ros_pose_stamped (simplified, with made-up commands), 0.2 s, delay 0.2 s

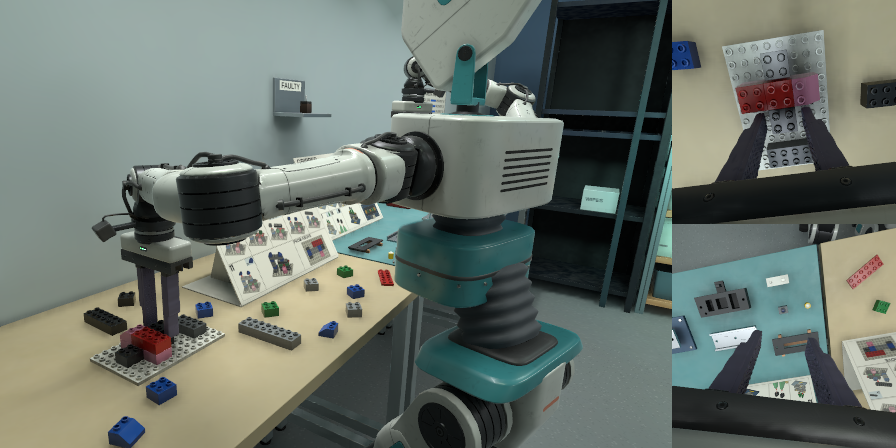R 430 -260 293, 0 0 -100, 0 100 0, 57. L 307 526 45, 0 0 -100, 94 33 0, 45. Base. Camera -449 770 438, 73 -63 -25, -64 -76 4
right_pose: {position: {x: 0.4301, y: -0.2602, z: 0.2927}, orientation: {x: 0.000, y: 1.000, z: -0.001, w: 0.002}}
right_gripper: {position: 0.0565}
left_pose: {position: {x: 0.3067, y: 0.5264, z: 0.0445}, orientation: {x: 0.579, y: 0.815, z: 0.002, w: 0.001}}
left_gripper: {position: 0.0454}
base: {forward: 0.0000, left: 0.0000, turn_left: 0.000}

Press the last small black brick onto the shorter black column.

right_pose: {position: {x: 0.4300, y: -0.2602, z: 0.2927}, orientation: {x: 0.000, y: 1.000, z: -0.001, w: 0.001}}
left_pose: {position: {x: 0.3089, y: 0.5262, z: 0.0633}, orientation: {x: 0.576, y: 0.818, z: 0.002, w: 0.001}}
left_gripper: {position: 0.0563}
base: {forward: -0.0001, left: 0.0000, turn_left: 0.000}
